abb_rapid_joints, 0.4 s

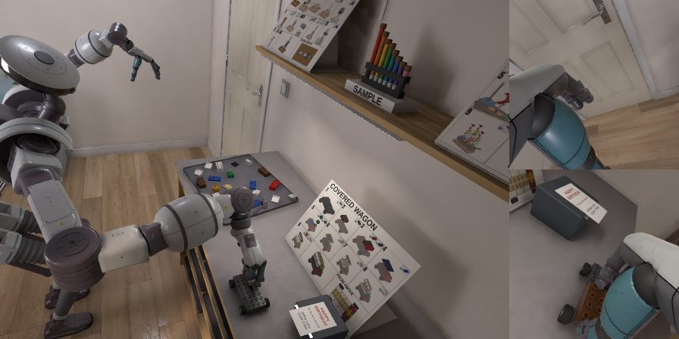R joints 101 82 -63 94 50 -102 102, 647 -749 59, 0 -1 -100, -9 -100 1, 31, tips 22 23 153, 22 94 154, 9 56 79. L joints 134 85 -62 118 82 -94 40, 598 482 329, 0 0 -100, -98 -18 0, 119, tips 21 14 152, 30 -130 154, 6 -130 154. Torso joints 282. Camera 269 -1279 866, 46 71 -53, 87 -47 11
T_ROB_R: MoveAbsJ [101.4,81.7,-63.3,93.6,50.0,-101.7,101.6], vmax, fine, tool0;
T_ROB_R: g_MoveTo 31.4;
T_ROB_R: Set_thumb [21.8,22.9,153.1];
T_ROB_R: Set_index [21.7,93.8,154.2];
T_ROB_R: Set_middle [8.6,55.6,78.5];
T_ROB_L: MoveAbsJ [133.7,85.2,-61.8,117.9,82.4,-93.7,40.1], vmax, fine, tool0;
T_ROB_L: g_MoveTo 119.0;
T_ROB_L: Set_thumb [21.4,13.5,151.9];
T_ROB_L: Set_index [29.9,-129.6,153.6];
T_ROB_L: Set_middle [5.8,-130.2,154.5];
Set_torso [281.8];

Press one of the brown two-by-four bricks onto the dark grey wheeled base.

T_ROB_R: MoveAbsJ [100.7,81.4,-63.8,93.1,50.1,-100.9,101.8], vmax, fine, tool0;
T_ROB_R: g_MoveTo 16.7;
T_ROB_R: Set_thumb [23.7,51.5,146.2];
T_ROB_R: Set_index [25.7,65.5,148.0];
T_ROB_R: Set_middle [8.6,55.6,79.2];
T_ROB_L: MoveAbsJ [133.7,84.8,-61.8,117.8,82.3,-94.0,40.2], vmax, fine, tool0;
